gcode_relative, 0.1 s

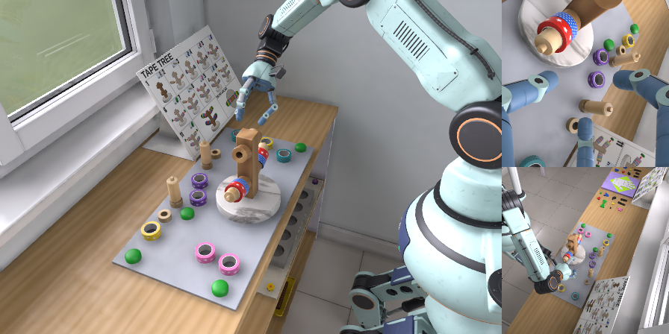R 502 -123 176, 1 75 -66, 92 25 30, 62, tips 0 -39 147, 34 20 147, -34 19 146. Base. Camera 147 674 708, 31 -71 -63, -92 -40 -1

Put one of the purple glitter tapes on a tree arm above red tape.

G91 G1 X13.2 Y11.9 Z4.3 A-4.1 B0.4 C-0.4 S62.0
